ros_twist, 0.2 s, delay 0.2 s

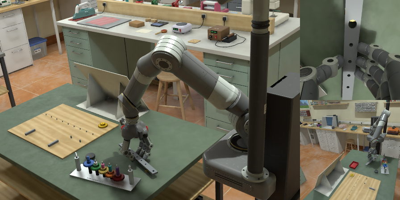R 534 130 36, -1 -1 -100, -26 -97 1, 21, tips 0 -23 175, 30 21 177, 0 21 178, -30 21 178. Base. Camera -591 1182 1042, 63 -65 -43, -74 -66 -8

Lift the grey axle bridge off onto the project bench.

twist: {linear: {x: 0.000, y: 0.000, z: 0.000}, angular: {x: 0.00, y: 0.00, z: 0.00}}
gripper: {position: 0.006}
thumb: {thumb_x: 0.000, thumb_y: 0.000, thumb_z: 0.000}
index: {index_x: 0.000, index_y: 0.000, index_z: 0.000}
middle: {middle_x: 0.000, middle_y: 0.000, middle_z: 0.000}
ring: {ring_x: 0.000, ring_y: 0.000, ring_z: 0.000}
cmd_vel: {linear: {x: 0.000, y: 0.000}, angular: {z: 0.00}}
